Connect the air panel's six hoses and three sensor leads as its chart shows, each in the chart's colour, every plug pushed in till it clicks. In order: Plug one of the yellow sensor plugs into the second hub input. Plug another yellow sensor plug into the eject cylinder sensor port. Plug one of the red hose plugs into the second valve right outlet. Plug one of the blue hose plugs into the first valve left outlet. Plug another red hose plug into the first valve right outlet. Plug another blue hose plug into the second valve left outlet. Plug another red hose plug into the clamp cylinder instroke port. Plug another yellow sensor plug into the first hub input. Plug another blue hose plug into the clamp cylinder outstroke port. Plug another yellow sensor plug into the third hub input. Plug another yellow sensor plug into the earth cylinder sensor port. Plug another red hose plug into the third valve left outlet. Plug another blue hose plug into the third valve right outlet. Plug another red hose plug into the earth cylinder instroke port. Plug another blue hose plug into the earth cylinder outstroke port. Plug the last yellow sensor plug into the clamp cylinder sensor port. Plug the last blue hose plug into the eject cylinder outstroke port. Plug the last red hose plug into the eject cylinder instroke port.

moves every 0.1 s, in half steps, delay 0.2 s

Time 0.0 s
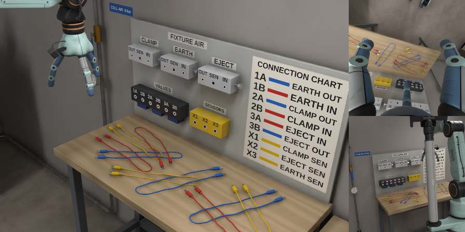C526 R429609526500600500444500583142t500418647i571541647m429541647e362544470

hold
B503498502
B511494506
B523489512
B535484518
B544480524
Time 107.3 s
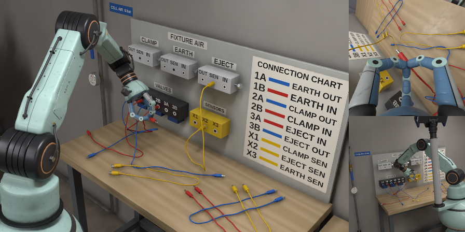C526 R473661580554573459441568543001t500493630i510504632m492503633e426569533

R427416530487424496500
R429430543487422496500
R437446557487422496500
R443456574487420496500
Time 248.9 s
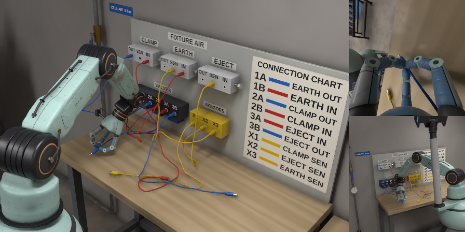C526 R421707594445577469567563538003t500490630i506501632m488505631e437601551

Rt500504499m509497495
hold
R500510500t500504498i490496493
R500524500m510496494
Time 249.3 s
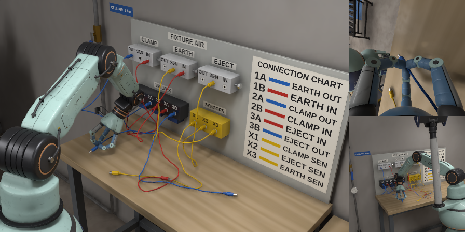C526 R421706594445577468567564538002t500491631i506502632m488505632e437601551

R500532500
R500530502
R500520500t500502498i492497494m508497495
Rt500497500i500502497m502500498
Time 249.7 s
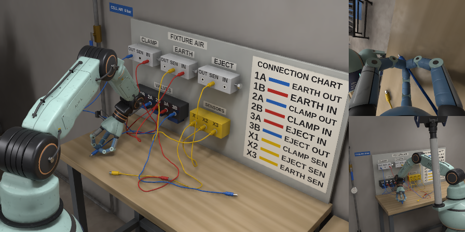C526 R421712594445577468567564538002t500491630i506502632m489505632e438605552

R500502500t500491502i509507500m496504500
Rt500490503i511508501m494505501
R500500500t500490503i512508501m494505501
Rt500496501i506504501m496503501
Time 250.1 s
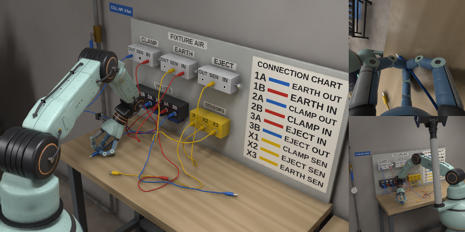C526 R421713594445577468567564538014t500484632i511506632m486507632e438606553

Rm499501500
Rt500502500i499500500m501499500
R504490501i498499500
R513476504
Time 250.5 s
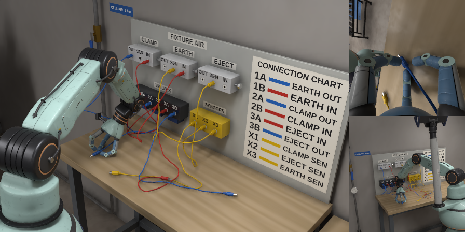C526 R421713594445577468567564538024t500480633i517510633m483510633e438606553

R523464509m501500500
R532460512
R525470509
R510486503
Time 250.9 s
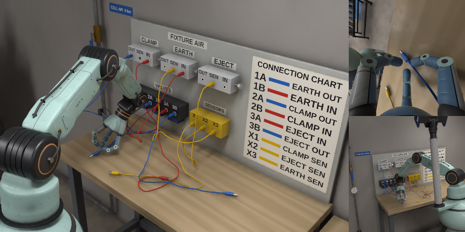C526 R426706596445577469567564538021t500481633i516509633m484509633e439603551

hold
hold
R498502500502500498500
R487516494510498483500
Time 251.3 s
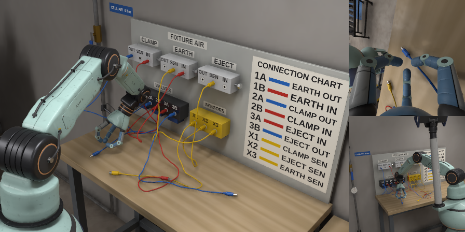C526 R427704596445577468567564538020t500481633i516509633m484509633e440603551

R474528485520494467500
R472530485520494467500
R480526488517496474500
R491526495508498485500
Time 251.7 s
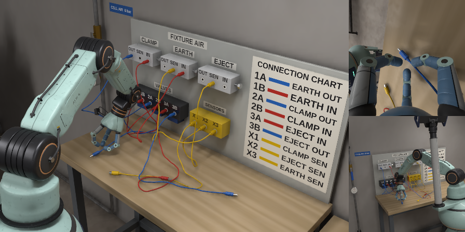C526 R423709594460589476576546546020t500481633i516509633m484509633e434593549

R496522499503498494500t500505500i496497500m504497500
R500514500
Ri496497500m504497500
Rt500504500i495498500m505497500
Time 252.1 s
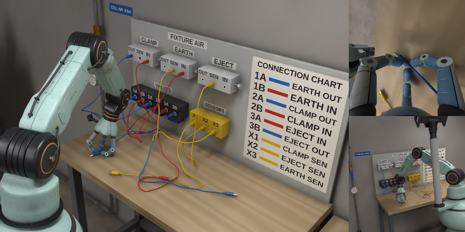C526 R422714594467592479578539549015t500485632i513508633m487508633e432592549

Rt500504500i495498500m505498500
Ri498499500m505498500
Rt500504500i500500499m500500499
R500504500t500504501
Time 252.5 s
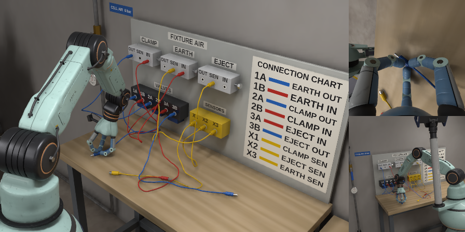C526 R423713594467592479578539549008t500488632i511506634m489506634e432592549

R500502500t500504501
hold
R500500500t500504501
R500496500t500500501i499500500m501500500
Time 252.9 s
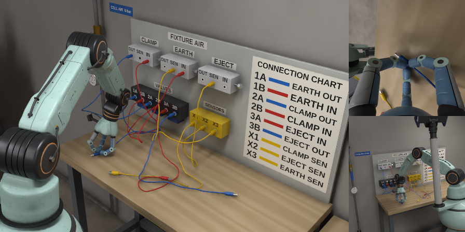C526 R422713594467592479578539549006t500492632i511506633m489506633e431592549

R500486500t500502499i495498498m505498498
R500468500t500504496i492495495m509495495
R500454500t500506495i490494493m510494493
R500468498t500502501i498498501m502498501
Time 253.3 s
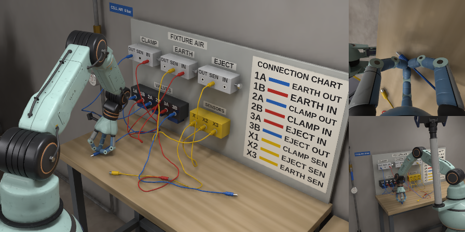C526 R423710594467592479578539549000t500494632i508505631m492505632e431589547

R500488500i498498502m503498502
hold
Rt500502499i499499499m501499499
R500504500t500506496i494497495m506497495
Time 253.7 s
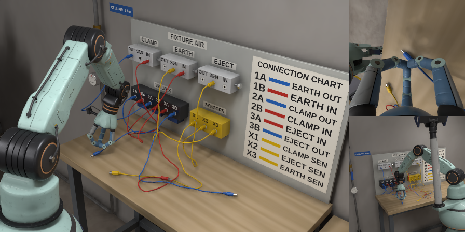C526 R423705594467592479578539549000t500493634i507504634m493504634e431587546

R500522500t500509494i491495493m509495493
R500538500t500509494i490494492m510494492
R500530500t500503496i495497495m505496495
Rt500492498i505502498m495502498
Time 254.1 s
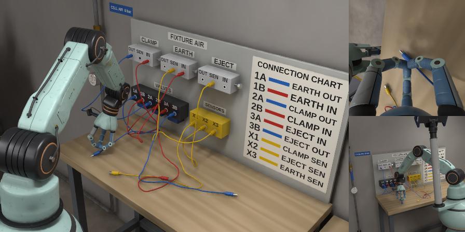C526 R423710593467592479578539549000t500495633i506504633m494505633e431590548

Rt500486499i511506500m489506500
Rt500486500i512506501m488506500
Rt500490501i509505502m491505501
hold
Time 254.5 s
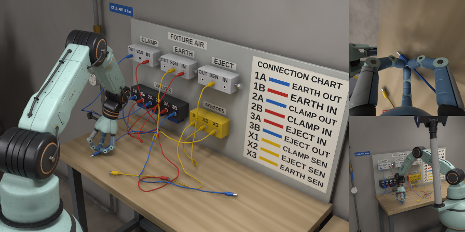C526 R423711593467592479578539549017t500483632i514508632m486508632e431590548

hold
hold
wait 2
R499498492503536506500t500501500i499500500
R498496484507574509500t500503499i497498498m503498499
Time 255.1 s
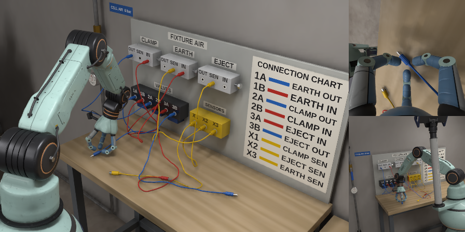C526 R423711594467592479578539549026t500479633i518510633m482510632e431590548

R499494480509590511500t500503500i497499500m502499500
R497494480508588513500t500503499i497498498m503498499
R498496482508588513500t500499500i500500501m500500501
R498496482507586511500t500502499i497498499m503498499
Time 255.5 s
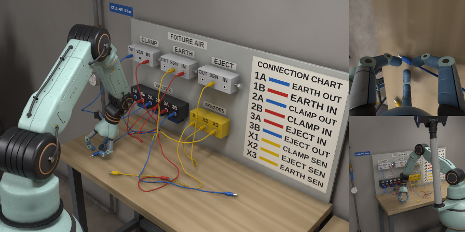C526 R422710591456590504590544507021t500481632i516509632m483509632e436581540

R498496482507580509500t500499501i500500501m500500501
R496498484507572509500t500502499i497499498m503499498
R496498486507568509500t500500501i501501501m499501501
R495498489505568509500
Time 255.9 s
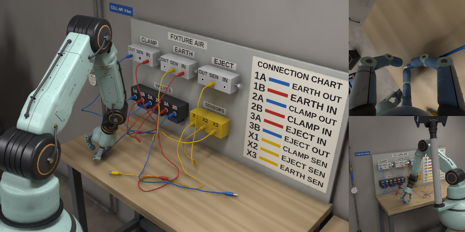C526 R421709588463585538571552453019t500482632i515508632m485509632e437575535

R495498489505568509500
R495498489507574509500
R498496486507580511500
R503496490505558509500
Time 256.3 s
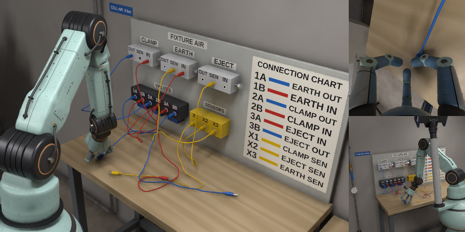C526 R420709586478581554541558430020t500482633i515509633m484509633e432573535

R503498496502526504500
hold
hold
hold
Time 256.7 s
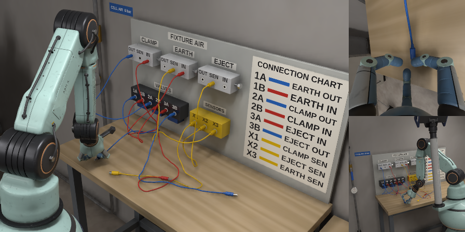C526 R421708584493579561513561422020t500482633i515509633m484509633e428573536

R502472502500496500500
R504448501500490500500
R504452503500480500500
R507472507500470502500
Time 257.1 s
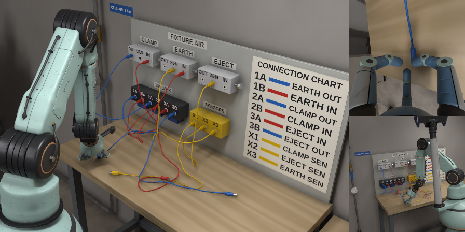C526 R421704584492579561515562423020t500482633i515509633m484509633e428568531

R509484509500464502500
R511490509498460500500
R511492509498458500500
R511494509500458502500
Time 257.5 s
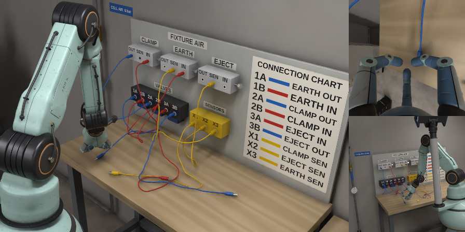C526 R422698586478579558532562428020t500482633i515509633m484509633e433565527

R511498509500456502500
R511498509498454502500
R511498511498448500500
R512500513500442500500
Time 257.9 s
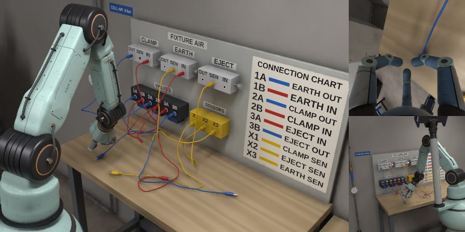C526 R424697588458579546555562444020t500482633i515509633m484509633e438568527

R514502514500434502500
R514502514498428502500
R516504516498424500500
R516506518498420500500
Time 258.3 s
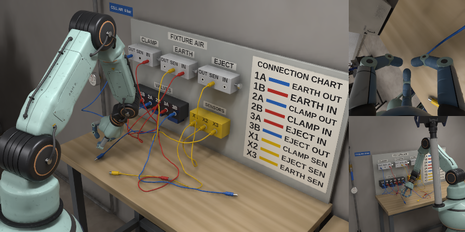C526 R427697590442578521574562475020t500482633i515509633m484509633e443576533

R514510516498420502500
R512512517498420502500
R510516517500420502500
R506520515500422502500
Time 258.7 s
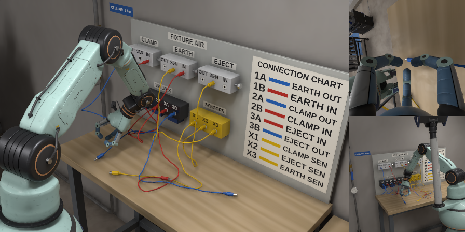C526 R430698592438578488577563515020t500482633i515509633m484509633e443591544

R501536508498436500500
R496546501498452500500
R496534499500472500500
hold
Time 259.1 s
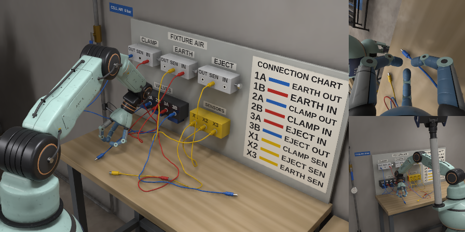C526 R431706593453577457557564552020t500482633i515509633m484509633e439608553

hold
hold
R488510487500502500500
R477520477
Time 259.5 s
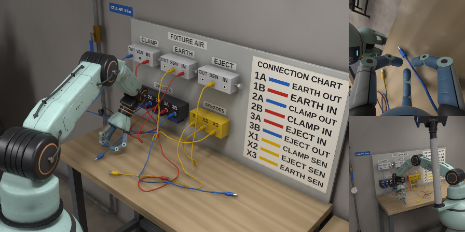C526 R431707593455577455554563555020t500482633i515509633m484509633e438609554

R479522477500502500500
R488522485
R495522493
R498520496
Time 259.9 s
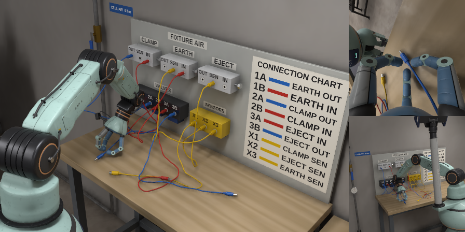C526 R427711589455577455555563554020t500482633i515509633m484509633e437607553

R498510500
hold
Rt500505500i496499501m504499501
hold
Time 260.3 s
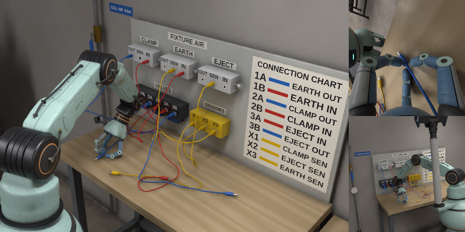C526 R427714589455578456555563555019t500482633i515507632m484507632e437608554

Rt500505500
Rt500505500i495499500m505499500
Rt500505500i495499500m505499500
Rt500499500i495499500m505499500
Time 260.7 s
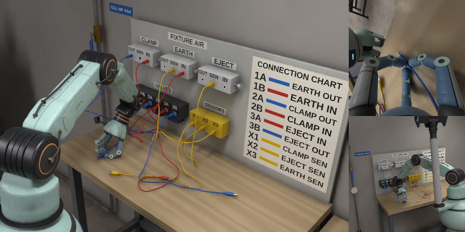C526 R427714589455578456555563555011t500487633i512505633m487505633e437608554

Rt500501499i497500498m503500498
Rt500503497i494498496m506498496
Rt500504497i495499496m505499496
Rt500505498
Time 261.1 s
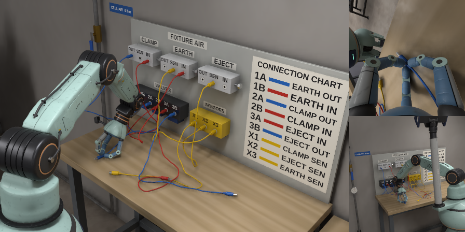C526 R427714589455577456555563554008t500487633i510504633m489504633e437608554

R500502498t500503499
R500500498
R498496498
R498490498i495498497m505498497
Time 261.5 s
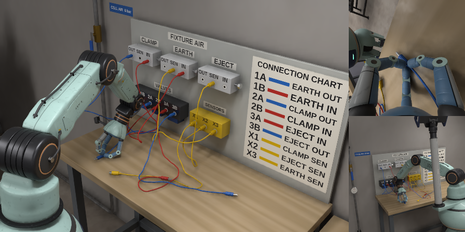C526 R427714589455577456555563554005t500490631i510505632m489505632e437608554

R500476500t500502500i494497497m506497496
R502460500t500502499i493497496m507497495
R500460500t500504498i493497495m508497495
R500478500t500504498i492497495m509497495
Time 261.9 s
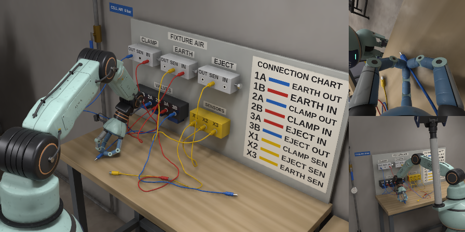C526 R427707589455577456555563554002t500492631i509503632m490503632e437604552

hold
Rt500504498i491497494m510497494
Rt500504498i490496494
hold
R495472491500512500500m510496493
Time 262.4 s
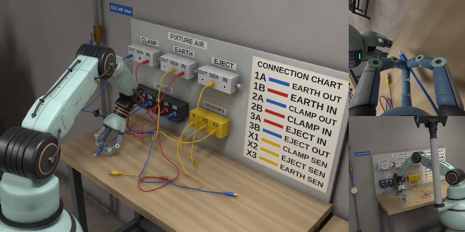C526 R427706589455577455555563554002t500493630i509503632m491504632e437603552

R485430478500528500500t500504498i490496493
R482406466501548496500
R483406462503566494500
R489414463503580494500
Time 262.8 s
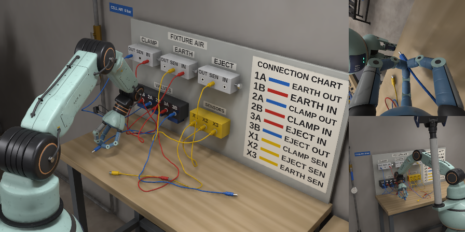C526 R424697586449578463562563546001t500493631i509503633m491504633e437587544

R496426468501584494500
R499432476501586494500
R499436480501588494500
R504442483501586496500
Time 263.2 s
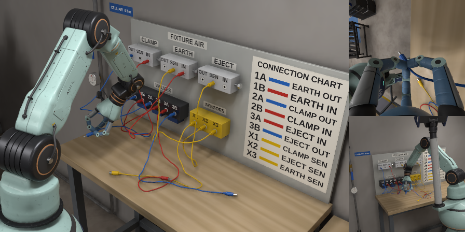C526 R422679580442581498581558503001t500493631i509504633m491504633e435563523

R506444487501586496500
R511446491502588498500
R513448494504588499500
R518450500508582499500
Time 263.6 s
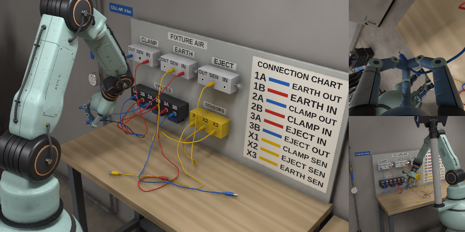C526 R424666578456583534568556453001t500493631i509504633m491504633e427548501

R521450503509574495500
R528450511512560486500
R532448516517546474500
R542450525516536464500
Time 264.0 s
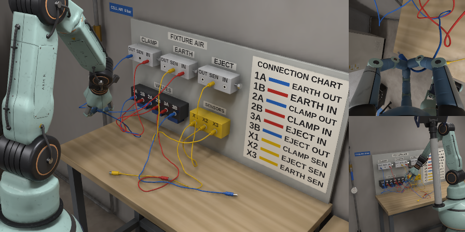C526 R429655578485581557532559426001t500493631i509504633m491504633e418542484

R549450534515530460500
R556450545514536464500
R563456552517546476500
R571464564521558489500
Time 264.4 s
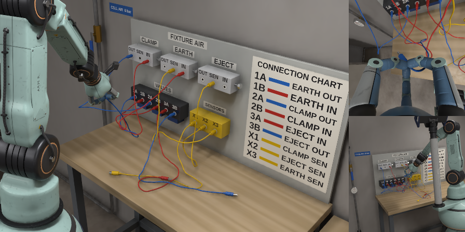C526 R440644584522572566526560425001t500493631i509504633m491504633e416541480

R576470573524566501500
R579478581525566507500
R579486583523558507500
R577492579519542506500
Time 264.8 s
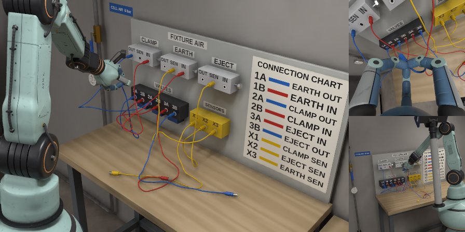C526 R458636600556561557491572431001t500493631i509504633m491504633e418545496

R568496572512524502500
R561498567506510501500
R557500563
R540500545502498498500
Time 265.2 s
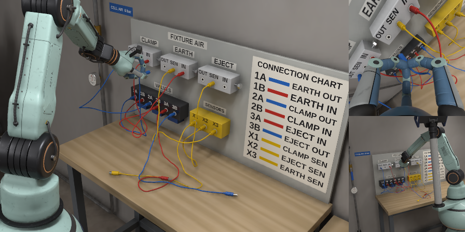C526 R472635613565558549474577442001t500493631i509504633m491504633e421552511

R519500522
hold
hold
hold
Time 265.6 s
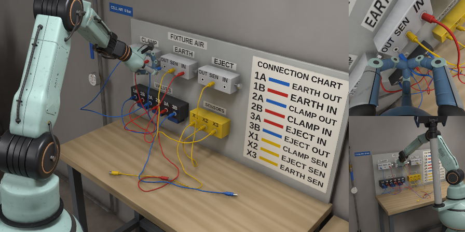C526 R479635620565558549475578442001t500493631i509504633m491504633e423555516

R507498507496502502500
R509496511495502505500
R505496507
R500498502498500502500
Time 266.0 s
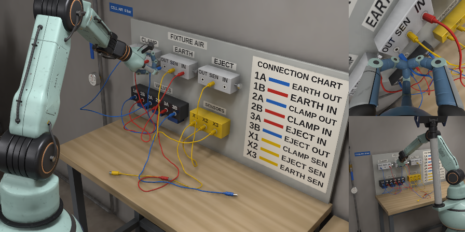C526 R479634621565559548473577441001t500493631i509504633m491504633e424555517

hold
hold
hold
hold
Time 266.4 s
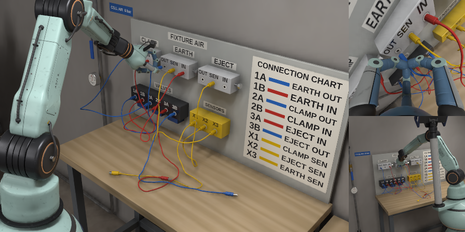C526 R480634622564561547472575441001t500493631i509504633m491504633e424556517

hold
R504500501
R506502503
R505504505
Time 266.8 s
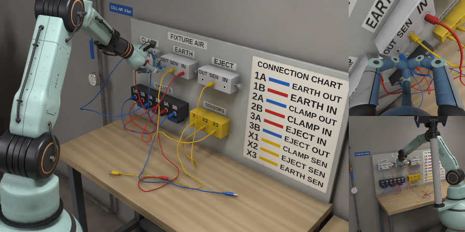C526 R480634622564561547472575441001t500493631i509504633m491504633e424556517

R503504508
R505502507
R505500505
R504498501
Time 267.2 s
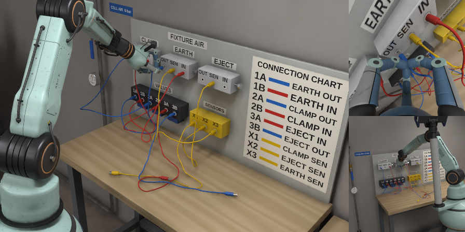C526 R481635623564561547472575440001t500493630i509504633m491504633e424557518

hold
hold
hold
R503502506
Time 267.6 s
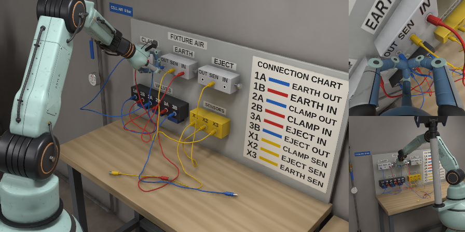C526 R481635623564561547472575440001t500494630i509504633m491504633e425557518

R507502509
R510502513
R512500513
R514500514
